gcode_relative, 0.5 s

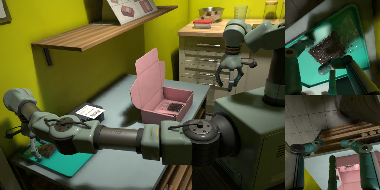R 384 -139 943, 0 1 -100, 1 100 1, 47, tips 0 -32 146, 27 16 146, -27 16 146. L 459 679 825, 8 -8 -99, 72 70 0, 76, tips 0 -22 106, 50 -29 147, -50 -29 147. Base. Camera -357 476 1413, 85 -24 -48, -32 -94 -8

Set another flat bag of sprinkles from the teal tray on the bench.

T1 G91 G1 X0.0 Y0.0 Z0.0 A0.0 B0.0 C0.0 S46.6
T2 G91 G1 X-1.5 Y8.5 Z-0.4 A0.3 B0.5 C6.4 S76.8
T2 M100 (thumb) 0.0 -1.0 1.7
